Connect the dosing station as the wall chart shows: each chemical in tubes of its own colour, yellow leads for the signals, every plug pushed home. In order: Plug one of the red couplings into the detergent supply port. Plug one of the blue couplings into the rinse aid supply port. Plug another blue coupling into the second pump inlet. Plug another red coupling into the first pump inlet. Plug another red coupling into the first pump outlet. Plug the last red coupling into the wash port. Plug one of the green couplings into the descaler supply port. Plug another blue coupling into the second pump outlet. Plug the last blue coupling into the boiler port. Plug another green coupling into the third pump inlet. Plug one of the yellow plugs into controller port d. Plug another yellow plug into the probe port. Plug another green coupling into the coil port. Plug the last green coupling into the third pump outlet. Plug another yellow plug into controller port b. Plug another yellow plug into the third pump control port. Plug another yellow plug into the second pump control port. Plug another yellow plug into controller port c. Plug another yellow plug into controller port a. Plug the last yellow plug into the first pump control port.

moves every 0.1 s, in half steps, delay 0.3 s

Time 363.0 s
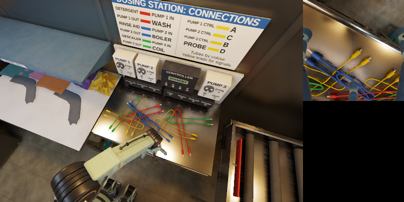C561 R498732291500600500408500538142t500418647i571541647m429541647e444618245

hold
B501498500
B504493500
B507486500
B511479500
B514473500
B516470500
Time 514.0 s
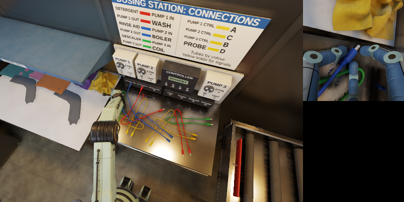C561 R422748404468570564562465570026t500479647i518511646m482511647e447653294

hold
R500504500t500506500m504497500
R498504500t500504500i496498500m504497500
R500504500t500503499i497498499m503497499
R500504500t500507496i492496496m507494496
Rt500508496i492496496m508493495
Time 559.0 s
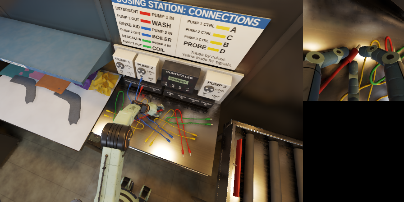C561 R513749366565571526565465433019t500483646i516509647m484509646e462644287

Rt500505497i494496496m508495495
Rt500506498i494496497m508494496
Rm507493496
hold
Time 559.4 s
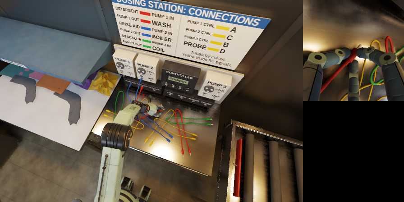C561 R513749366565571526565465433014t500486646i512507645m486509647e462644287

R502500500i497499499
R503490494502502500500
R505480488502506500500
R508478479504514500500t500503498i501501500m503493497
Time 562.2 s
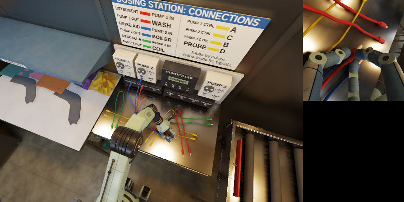C561 R531745315557571460479465409012t500485647i509506644m486508647e473640281

R498506500499500492500
R500506500497500492500
R500508500497500492500
R500508500497500492500m501499500
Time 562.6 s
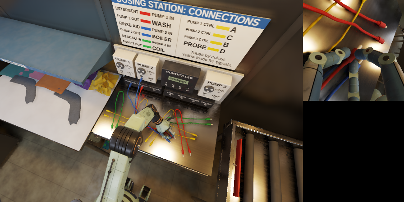C561 R530745315559570459479465409013t500485647i510506644m485509647e473641282

R500506500499500494500t500501500
R500504500498500496500
hold
Ri498500499
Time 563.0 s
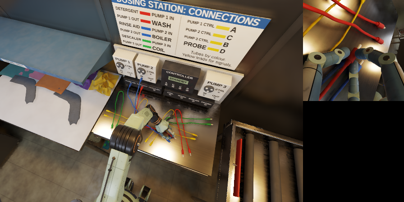C561 R530746315563565458476464410014t500484647i511506645m485509647e472643284

hold
Ri497499499m501499499
Rt500501499i502502501m501498499
Rt500504498i498499499m505496497
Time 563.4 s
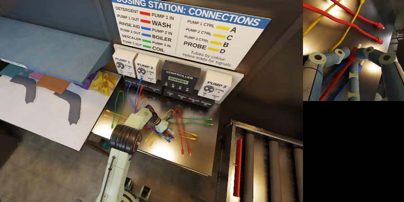C561 R530747315564563457476464410014t500484647i511506645m485509647e472644284

R500502500t500505498i497498499m506496497
Ri496497498
Ri495497498
Rt500504498i494497497m506495497
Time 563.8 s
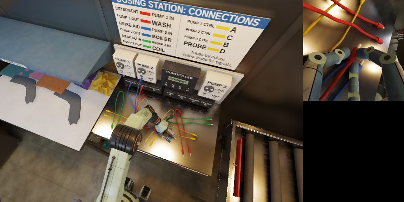C561 R530747315564563457476464410014t500485646i512507645m486509646e472644284

Rm505495498
Rm505495497
Rt500505498i493497497m506495497
hold
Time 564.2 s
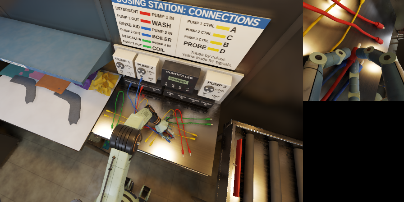C561 R530747315564563457476464410013t500486646i512506645m487509646e472644284

hold
Ri492497496m506494497
hold
R500500500
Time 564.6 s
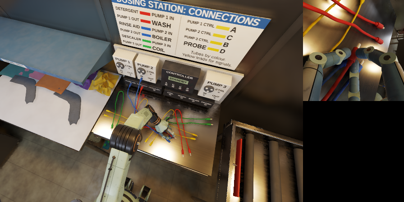C561 R530747315564563457476464410012t500486646i512506645m488509646e472644284

R500490502502500500500
R498478502504498498500t500504498i494497497m505495497
R494466503504494494500t500503499i497498499m504497498
R488460505505488490500
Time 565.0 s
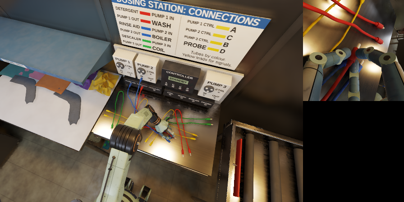C561 R530746315564563457476464410012t500486646i510506645m487508646e472644284

R477462506507480489500
R471462510511474485500t500504498
R465460511513472485500
R459462513513470487500
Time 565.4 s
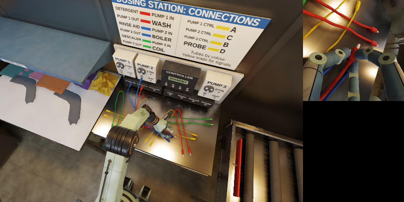C561 R529739316570561464480469407012t500485647i510506645m487508647e469639281

R455464514513470489500
R452464518515470493500
R450464522516468495500
R448468524516470495500
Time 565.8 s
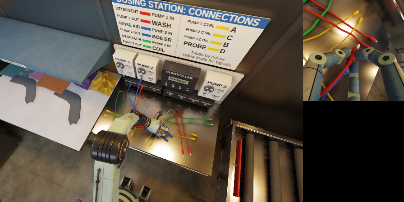C561 R521731320582556487499479402012t500485646i510506645m487508647e462629274

R446472525516470497500
R446472525518470500500
R443472527520470502500
R443474529518470504500
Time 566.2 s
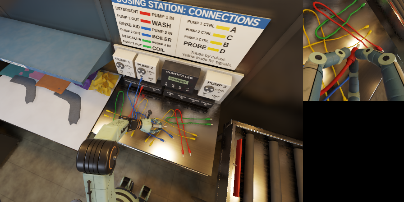C561 R509723325584552513521491403012t500485646i510506645m487508647e455621266

R439476533518468504500
R439476535520470506500t500505498i497497498m505496497
R438478539519470508500m504496497
R436482545519470510500t500504498i498498498
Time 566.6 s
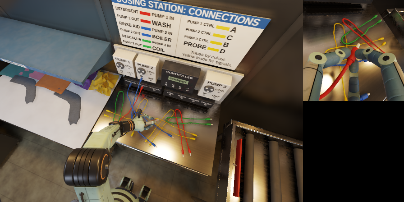C561 R496717333577549539543505410012t500485646i510506645m487509647e452616258

R436482547517470511500i497497498
R432482546517470511500t500505498i496497498m505495497
R430482548517470511500t500506498m506494497
R429482554515470513500
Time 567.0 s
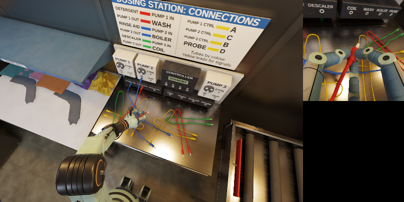C561 R482712342564546562561520423011t500486646i510505644m487509646e450613253

R433484558515470513500i495497497
R434486563513470515500
R438490565511472515500
R440492565511474515500
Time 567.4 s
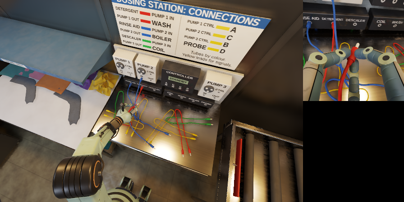C561 R466708354544543579573534441011t500486647i510505644m488509646e448612252

R444494567509474513500
R448496574507472513500
R451498578507472513500
R457500579505474512500t501506497i495498498m505493497
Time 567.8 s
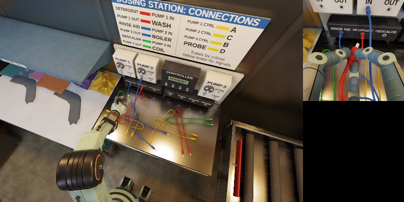C561 R452706368522539589579546460011t500486647i510505644m488509646e448615256

R463502581503476510500
R466504587501478506500
R477506586500480504500
R489506581500482502500
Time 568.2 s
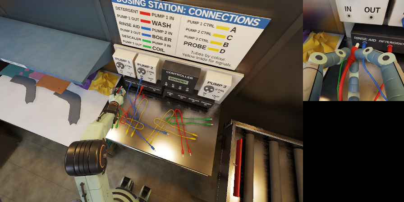C561 R440705385501537593581554477011t500486646i509505644m487508647e448620265

R500506570504490500500
R505504559508498501500
R508504545508502501500
R507504533
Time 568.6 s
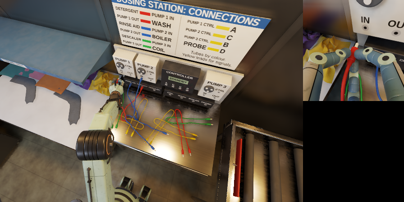C561 R436707403488537592582556489010t500486646i509505644m487508647e448629276

R505502516t501504498i498499499m503494497
R504500504
hold
hold
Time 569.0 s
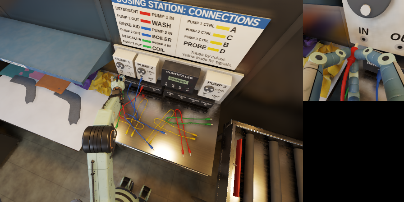C561 R437708412488533593582557490010t500486646i509505644m487508647e449636282

hold
hold
R502500504502508500500
R503500506504514498500
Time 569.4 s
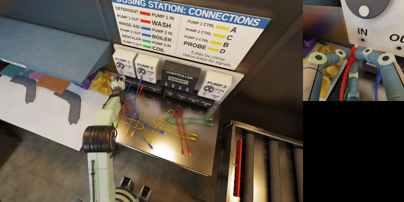C561 R437708412488533594582557490011t500486646i509505644m486508647e449637283

R503500508504516498500
R503500508502516498500
R504502504502510500500
R502502500500504500500
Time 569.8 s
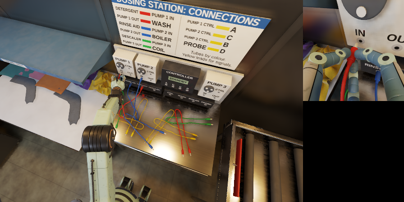C561 R438708413494531595581556486011t500486646i509505644m486508647e448637283

R502500500500502500500
R500500500
hold
hold
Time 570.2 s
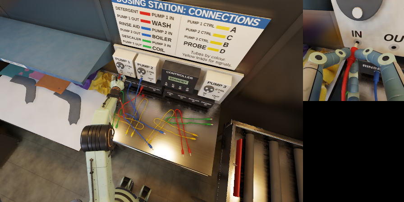C561 R438708414500531595581556482011t500486646i509505644m486508647e446638284

hold
hold
R500498502500504500500
R502496504498506500500
R501498506
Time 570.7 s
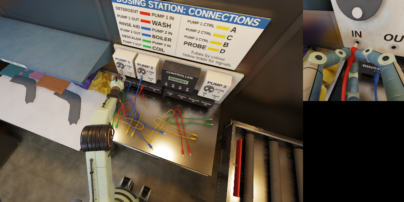C561 R438708414501530595581556481011t500486646i509505644m486508647e446638284

R501498506
R503500506i499499500m506496497
R503500508
R503500510
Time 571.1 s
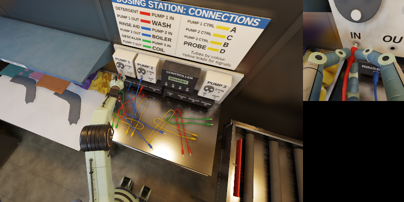C561 R439707415503531595580556479011t500486646i509505644m486508647e445638284

R503498510
R503498508i498498499m507495497
Rt500505498i497498498m508495496
Rt500506498i496497498m508494496
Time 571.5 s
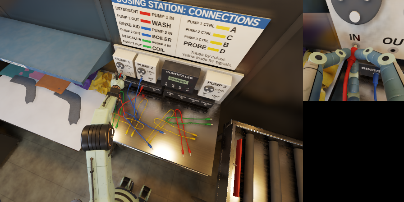C561 R439708416503532595580556479011t500486646i509506645m486509647e445639285

hold
Rt500509496i493496495m512492493
R502500502502502500500t500518490i481489487m524485484
R502500502502504500500t500528481i471483474m534479470
